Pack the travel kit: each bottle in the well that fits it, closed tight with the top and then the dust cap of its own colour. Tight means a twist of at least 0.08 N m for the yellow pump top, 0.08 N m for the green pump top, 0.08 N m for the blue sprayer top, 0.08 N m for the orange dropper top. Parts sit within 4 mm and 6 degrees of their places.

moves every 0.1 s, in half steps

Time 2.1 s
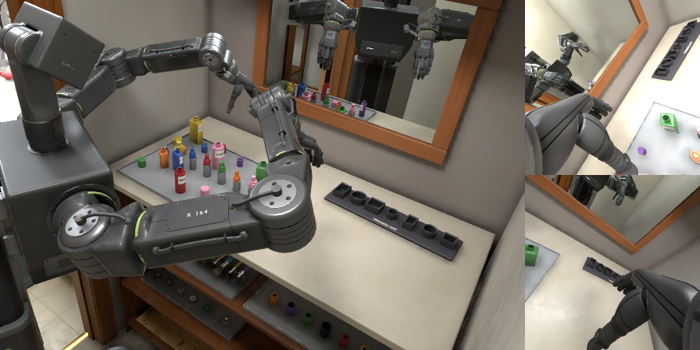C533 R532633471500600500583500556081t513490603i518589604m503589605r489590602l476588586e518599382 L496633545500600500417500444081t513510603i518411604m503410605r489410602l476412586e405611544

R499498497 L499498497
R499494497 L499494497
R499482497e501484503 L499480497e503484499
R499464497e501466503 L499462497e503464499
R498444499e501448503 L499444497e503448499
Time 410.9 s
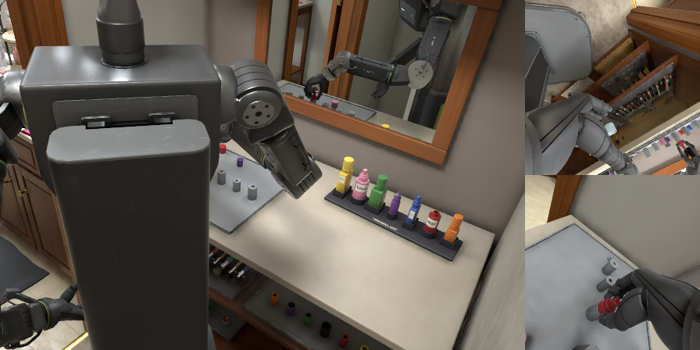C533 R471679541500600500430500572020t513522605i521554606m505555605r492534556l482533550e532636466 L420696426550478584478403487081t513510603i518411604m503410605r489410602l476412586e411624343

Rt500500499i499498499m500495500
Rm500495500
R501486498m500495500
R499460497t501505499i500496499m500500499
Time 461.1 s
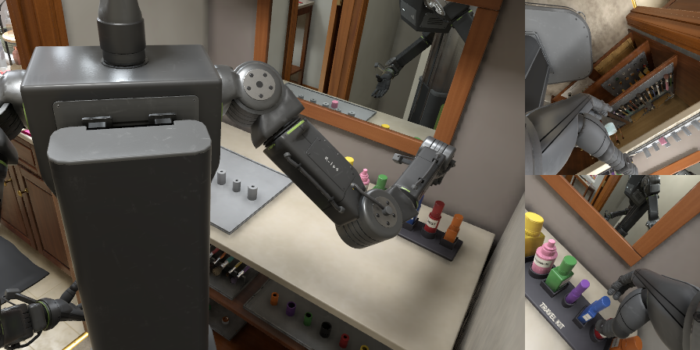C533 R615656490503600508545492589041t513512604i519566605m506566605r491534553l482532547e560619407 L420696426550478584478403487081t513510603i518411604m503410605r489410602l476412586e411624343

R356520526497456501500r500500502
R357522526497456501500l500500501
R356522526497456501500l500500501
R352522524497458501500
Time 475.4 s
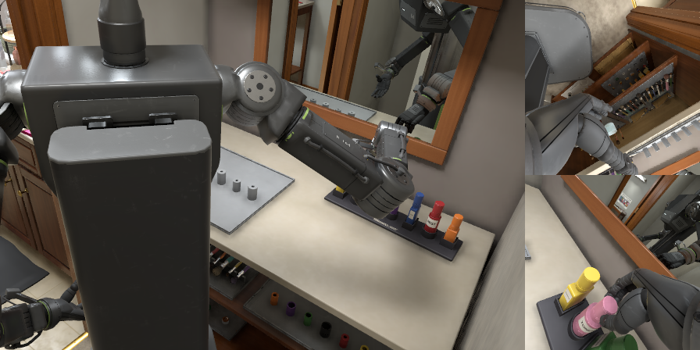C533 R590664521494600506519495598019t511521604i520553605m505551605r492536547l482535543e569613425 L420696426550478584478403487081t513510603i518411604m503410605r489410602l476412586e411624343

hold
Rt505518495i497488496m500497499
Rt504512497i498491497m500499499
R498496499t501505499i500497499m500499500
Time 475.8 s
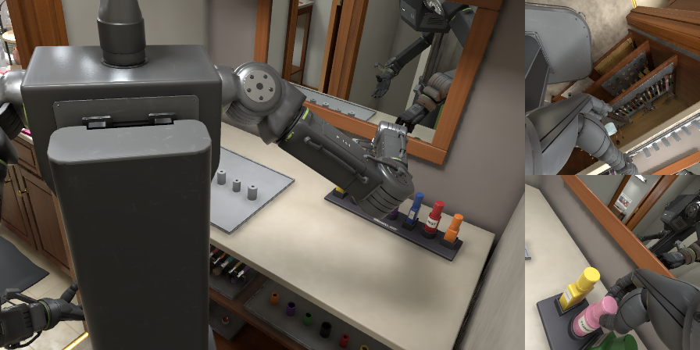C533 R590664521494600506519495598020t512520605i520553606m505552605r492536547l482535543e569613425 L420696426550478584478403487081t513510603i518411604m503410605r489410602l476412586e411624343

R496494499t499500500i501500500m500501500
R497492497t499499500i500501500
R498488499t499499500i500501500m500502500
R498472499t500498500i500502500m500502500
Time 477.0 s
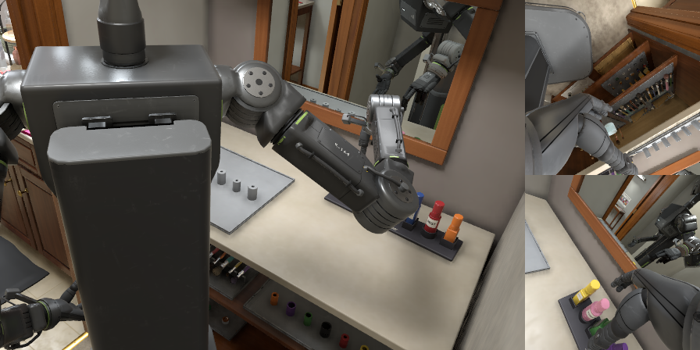C533 R579640506499600502522498598081t513491604i520587605m505588605r492534554l482532548e566612410 L420696426550478584478403487081t513510603i518411604m503410605r489410602l476412586e411624343

R443476423494502498500m500502500r500500502l500500501
R460492447
hold
R488500490l500501501
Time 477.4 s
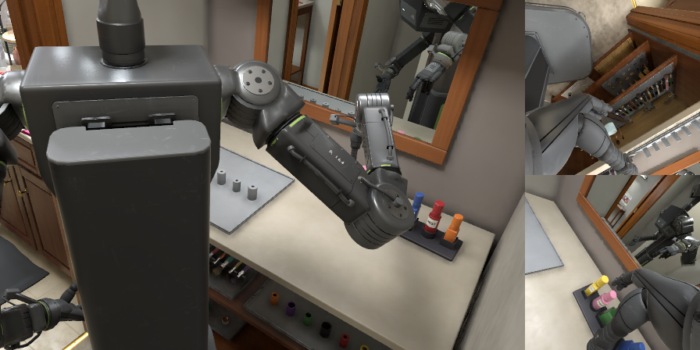C533 R571637496500600501523499597081t513489603i520589604m505590605r492534555l482532549e562612402 L420696425550478583478403487081t513510603i518411604m503410605r489410602l476412586e411624343

hold
hold
R497500501
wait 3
R499500504
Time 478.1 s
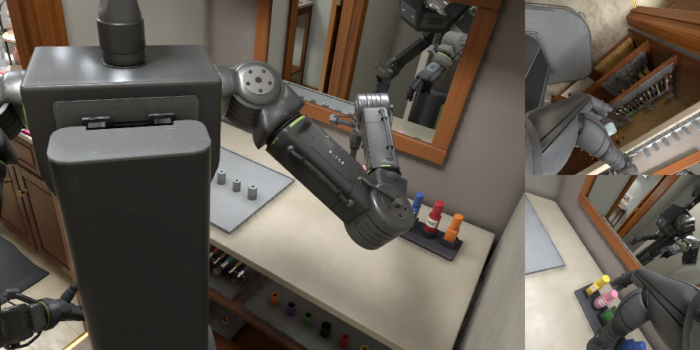C533 R571637496499600500523500597081t513489603i520589604m505590605r492534556l482533550e562612401 L420696426550478584478403487081t513510603i518411604m503410605r489410602l476412586e411624343

hold
R497500501
hold
hold
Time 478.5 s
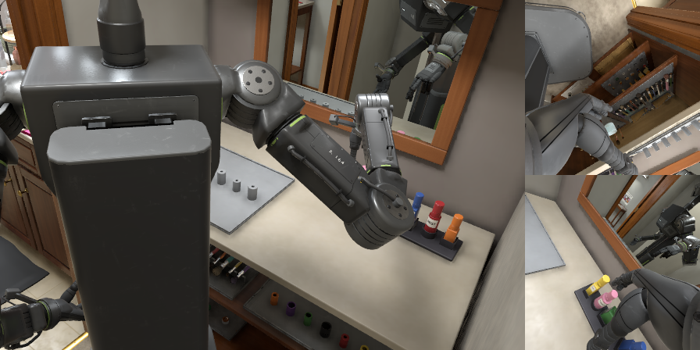C533 R571638496499600500523500597081t513489603i520589604m505590605r492534556l482533550e562612402 L420696426550478584478403487081t513510603i518411604m503410605r489410602l476412586e411624343

hold
hold
hold
hold
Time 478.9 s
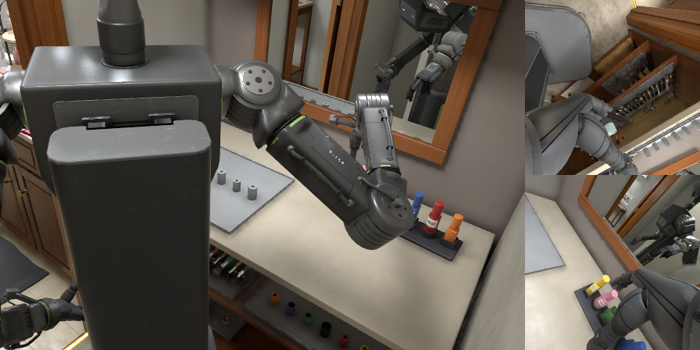C533 R571638496499600500523500597081t513489603i520589604m505590605r492534556l482533550e562612402 L420696426550478584478403487081t513510603i518411604m503410605r489410602l476412586e411624343

hold
hold
hold
hold
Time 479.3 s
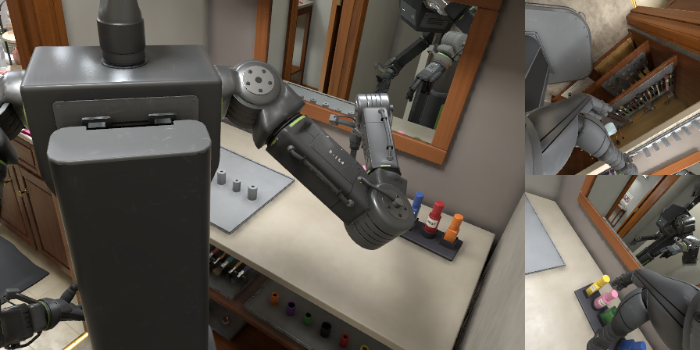C533 R571638496499600500523500597081t513489603i520589604m505590605r492534556l482533550e562612402 L420696426550478584478403487081t513510603i518411604m503410605r489410602l476412586e411624343

done
